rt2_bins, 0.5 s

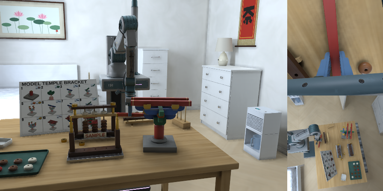R 324 44 781, -1 0 -100, -95 32 1, 17. Base. Camera 1820 -219 1217, -95 23 -20, 23 97 1

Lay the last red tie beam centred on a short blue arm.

0 138 130 180 128 128 128 231 128 128 128
